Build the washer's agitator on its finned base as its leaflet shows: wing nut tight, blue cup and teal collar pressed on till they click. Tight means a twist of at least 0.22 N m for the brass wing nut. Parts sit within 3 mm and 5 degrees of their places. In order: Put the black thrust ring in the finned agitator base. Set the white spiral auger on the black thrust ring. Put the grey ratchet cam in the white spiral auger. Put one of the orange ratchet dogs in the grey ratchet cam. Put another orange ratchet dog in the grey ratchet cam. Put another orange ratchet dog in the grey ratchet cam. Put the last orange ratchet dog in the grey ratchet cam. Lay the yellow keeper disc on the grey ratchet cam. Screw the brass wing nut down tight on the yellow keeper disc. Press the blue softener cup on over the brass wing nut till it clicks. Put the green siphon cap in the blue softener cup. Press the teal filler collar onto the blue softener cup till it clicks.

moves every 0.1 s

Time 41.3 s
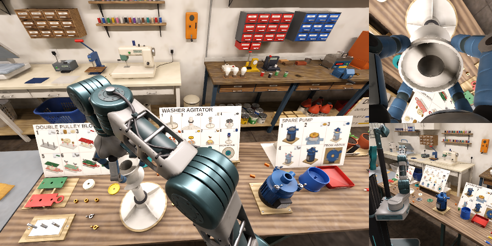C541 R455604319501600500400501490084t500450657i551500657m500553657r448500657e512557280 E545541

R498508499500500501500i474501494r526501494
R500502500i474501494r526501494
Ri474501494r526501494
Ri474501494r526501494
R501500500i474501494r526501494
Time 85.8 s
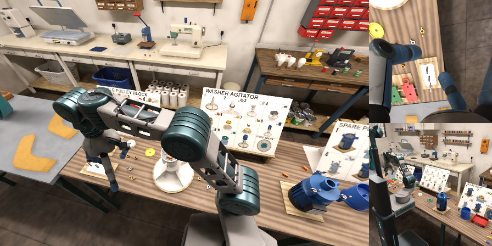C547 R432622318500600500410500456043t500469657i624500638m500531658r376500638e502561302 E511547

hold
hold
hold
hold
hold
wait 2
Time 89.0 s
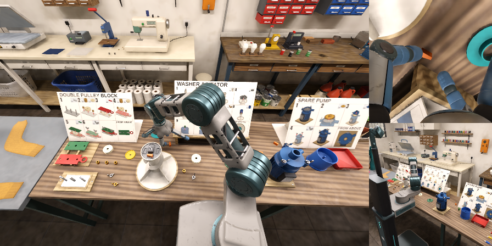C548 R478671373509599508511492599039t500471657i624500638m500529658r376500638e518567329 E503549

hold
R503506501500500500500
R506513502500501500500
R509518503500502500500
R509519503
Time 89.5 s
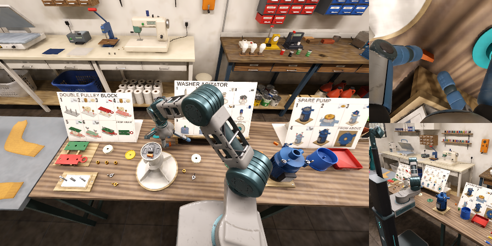C548 R480677374509599507512492599039t500471657i624500638m500529658r376500638e517568330 E503549

R507518501500501500500
R503515500
R501512499
R500508499t500505500m500495500
R500504500
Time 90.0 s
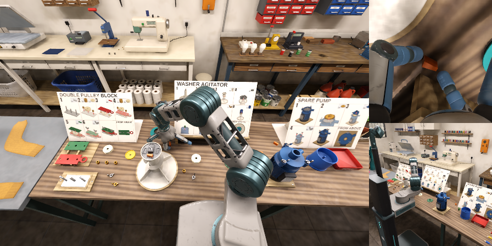C548 R482683374509599507513492599035t500473657i624500638m500527658r376500638e516571332 E503549

Rt500505500m500495500
R500500500t500505500m500495500
Rt500505500m500495500
Rt500505500m500495500
Rt500501499m500498499
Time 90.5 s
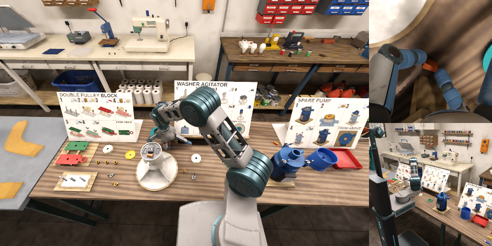C548 R481683374509599507513491599024t500479658i624500638m500522658r376500638e516572333 E503549

Rt500503498i498500502m500493497r504500504
Ri495500505m500493496r507500506
Rt500505498i493500506m500492497
Ri494500505m500493497r507500505
R499499500i495500504r507500505
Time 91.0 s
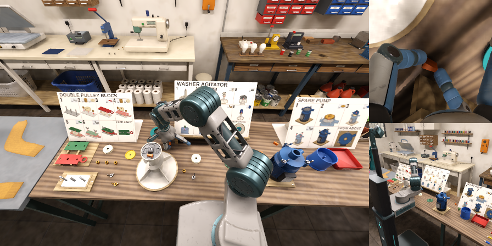C548 R481683374509599507513492599023t500479657i617500644m500521657r384500645e516572333 E503549

R496496500i495500504r507500505
R492493499i495500504r506500504
R485493499r506500504
R479494499i499500500
R471497499500499499500i502500499
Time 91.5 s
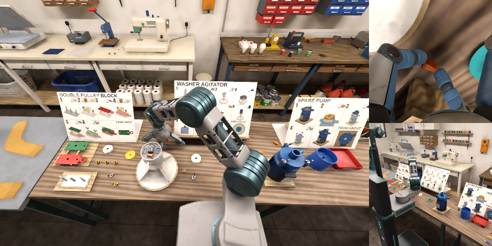C548 R474680374509599507513491599022t500479657i612500648m500521657r392500650e513572332 E503549

R465499500500498499500i501500499
R461501500501497500500i497500502
R461501499501496500500i498500501e475515498
R464500499500496500500i498500502
R468500500500497501500i497500502
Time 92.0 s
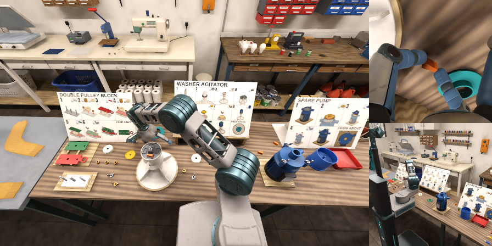C548 R455680374510599508507491599022t500480657i611500648m500521657r393500651e499579332 E503549

R474503500
R480506499i501500499
R486507500i500500499
R492507500i499500500
R497504500i497500502
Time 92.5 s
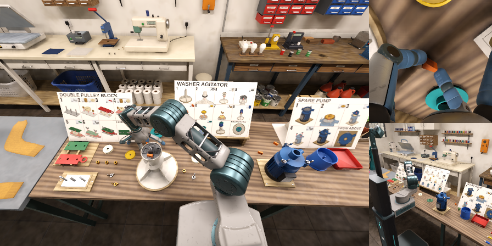C548 R446684373509599508506491599022t500480657i609500649m500521657r393500651e492584332 E503549

hold
hold
Rt500502500m500497499
Rt500499500i501500499m500499500
Rt500498500m500502500
Rt500496500m500504500
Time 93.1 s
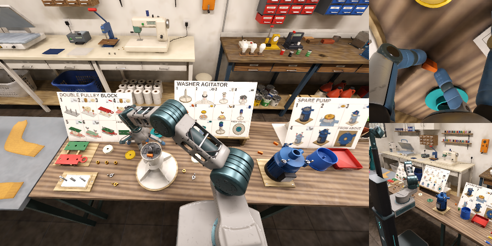C548 R446683373509599508506491599025t500478657i608500650m500522658r393500651e492584332 E503549

Rt500491500i505500497m500510500r495500497
Ri510500493m500508500r489500493
Rt500492500i512500491r488500491
Rt500495500i510500492r489500491
R500499500499495501500i507500494r493500494
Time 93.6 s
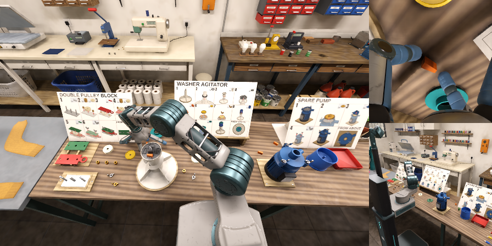C548 R446683373509599508506491599043t500469657i619500642m500530658r381500643e492584332 E503549

R501497500496486503500r495500496
R503496501494481505500t500500501i503500498
R504495502493479505500t500502501
R502496501495483504500t500502500r499500499
R501498500497492502500
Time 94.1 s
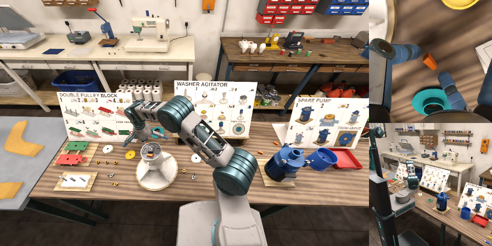C548 R447682373501600501476499597043t500469658i624500638m500531658r377500639e498582335 E503549

hold
hold
hold
R500503500500503500500t500501500m500499500
R500506501500505500500t500505500m500494500
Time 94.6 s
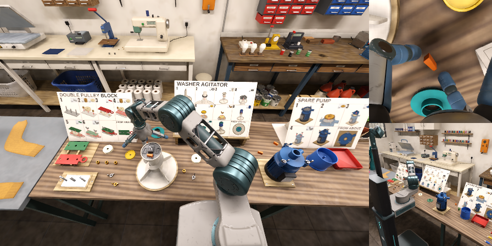C548 R447682373500600500476500597042t500469657i624500638m500531658r376500638e498582336 E503549

R500505501
Rt500505500m500494500
Rt500505500m500494500
Rt500505500m500494500
Rt500505500m500494500
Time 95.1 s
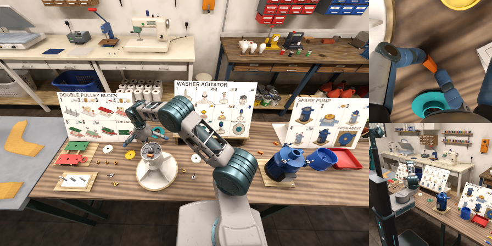C548 R447683374500600500479500598026t500477657i624500638m500522658r376500638e498583336 E503549

Rt500505500m500494500
Rt500503500m500497500
Rt500505497i499500501m500491495r501500501
Rt500510495i496500504m500483491r504500503
Rt500513493i493500506m500478487r507500506
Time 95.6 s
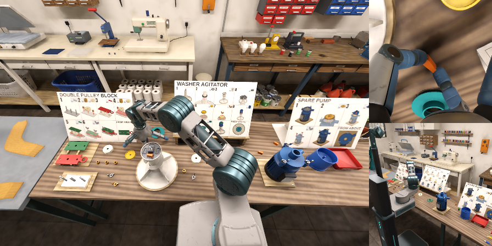C548 R447683374500600500479500598019t500480657i623500639m500518658r377500639e498583336 E503549

Rt500513493i493500506r507500506
Rt500514493i493500506m500479488r507500505
Ri493500505r507500505
Ri493500505r507500505
R500497500t500513494i494500504r507500505
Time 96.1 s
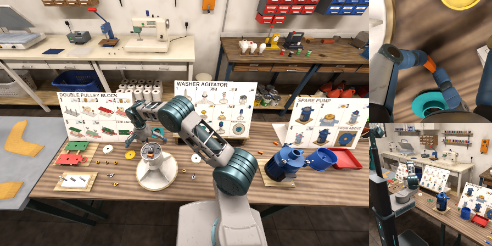C548 R447683374500600500479500598018t500481657i612500648m500518657r388500648e498583336 E503549

R500482501500501500500i493500504r507500505
R499465500500502500500i494500504r507500504
R500451495500504500500i494500503
R503445488500505500500i495500503e516474486
R507445479500505500500r503500502
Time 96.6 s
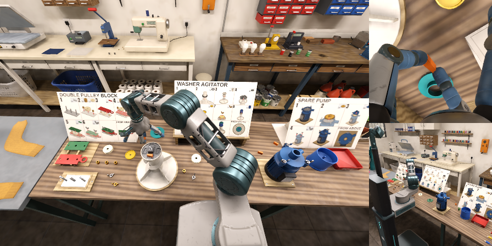C548 R447664371500600500484500599018t500481657i603500653m500518657r397500653e503574332 E503549

R510448473500505500500i496500502r504500502
R510450469499505499500
R511450467499506499500i498500501r501500500
R512451464499506499500i498500501r501500500
R512452462499505499500r502500501
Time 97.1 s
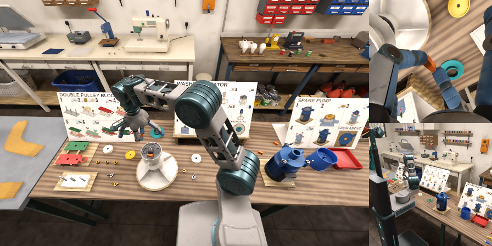C548 R453637355500600501494499600018t500481657i599500655m500518657r400500655e515558320 E503549

R513458460499505499500
R514466459499505499500
R514484462499504500500
R511502468
R507513481499501499500
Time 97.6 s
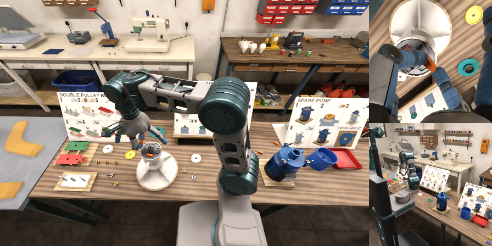C548 R459625336499600500501500600018t500481657i599500656m500518657r402500656e527550309 E503549

R503514493
R500509499
R500504500500500500500
hold
hold
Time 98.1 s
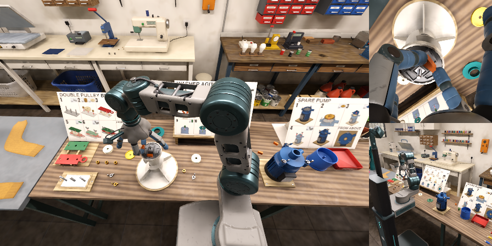C548 R460629334500600500502500600018t500481657i599500656m500518657r402500656e527550309 E503549

R500504501496499500500
R501508502492499500500
R501509502490500500500
R501508501491500501500
R501506500494500501500
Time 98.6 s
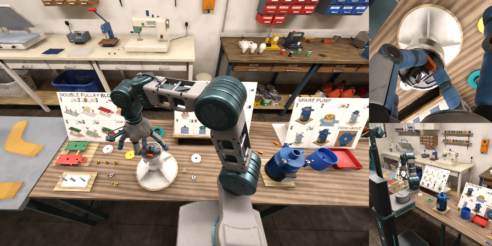C548 R460632334500599488501512599018t500481657i599500656m500518657r402500656e525552314 E503549

R501504500
R501503500
R500503500
R500502501
R501502502
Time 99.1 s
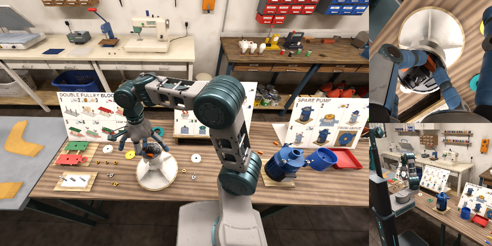C548 R460634334499599486501514599018t500480657i599500656m500517657r402500656e524553315 E503549

R501502502
R501502503502500500500
R500501502504500500500
R500501501505500500500
R500500500506500500500e504501493
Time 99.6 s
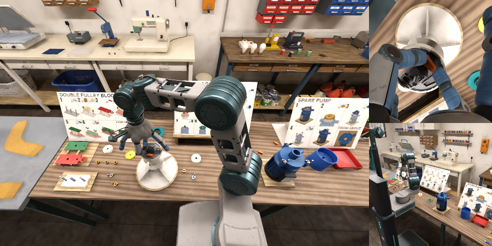C548 R461634335500600490501510600018t500480657i599500656m500517657r402500656e525552314 E503549

R500500498506500500500
R500500497506500500500
R500500497506500499500
hold
hold
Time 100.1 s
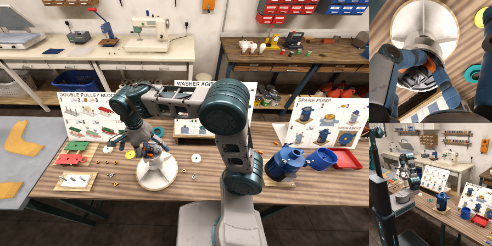C548 R461634335500600500501500600018t500480657i599500656m500517657r402500656e526552310 E503549

hold
Rt500510495m500485492
Rt500504499m500495498
Rt500499500m500501500
Rt500497500m500503500
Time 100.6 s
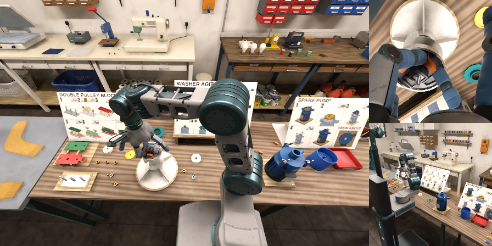C548 R461634334500600500501500600020t500480657i599500656m500519657r402500656e526552310 E503549

Rt500495500m500504500
Rt500489500i512500493m500512500r487500493
Rt500492500i515500491m500510500r481500488
Ri515500491m500507500r481500487
Rt500496501i514500490m500505501r485500489
